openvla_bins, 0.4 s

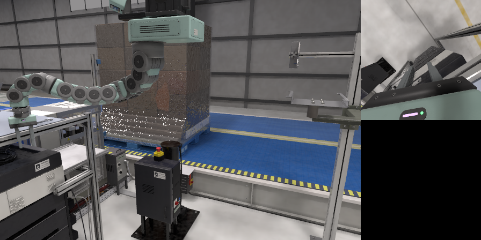R -771 122 1204, 1 97 25, -77 16 -62, 42. Base. Camera 1661, 0 -97 -24

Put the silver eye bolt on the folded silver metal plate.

111 67 109 128 162 137 97 128 128 128
